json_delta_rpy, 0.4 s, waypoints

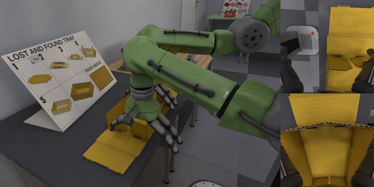R 410 -59 786, 2 1 -100, -100 3 -2, 126, tips 18 -102 127, 18 104 128, -18 105 126, -18 -104 128. L 334 136 793, 1 0 -100, 100 0 1, 126, tips 18 101 127, 18 -102 129, -18 -102 129, -18 104 127. Base. Camera 146 481 1169, 43 -76 -49, -88 -46 -5

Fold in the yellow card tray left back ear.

{"right": {"position": {"x": -3.6, "y": -1.8, "z": -9.4}, "rotation": {"roll": -0.7, "pitch": 1.6, "yaw": 0.0}, "thumb": {"thumb_x": 0.0, "thumb_y": -0.6, "thumb_z": -0.5}, "index": {"index_x": 0.0, "index_y": -2.4, "index_z": 2.1}, "middle": {"middle_x": 0.0, "middle_y": -6.3, "middle_z": 4.5}, "ring": {"ring_x": 0.0, "ring_y": 5.3, "ring_z": 4.2}}, "left": {"position": {"x": 29.4, "y": -46.1, "z": -1.2}, "rotation": {"roll": -0.4, "pitch": 0.3, "yaw": -0.3}, "thumb": {"thumb_x": 0.0, "thumb_y": 0.1, "thumb_z": -0.7}, "index": {"index_x": 0.0, "index_y": -0.9, "index_z": -0.8}, "middle": {"middle_x": 0.0, "middle_y": -1.2, "middle_z": -1.3}, "ring": {"ring_x": 0.0, "ring_y": -0.1, "ring_z": 0.2}}, "base": {"forward": -0.2, "left": 0.1, "turn_left": 0.0}}
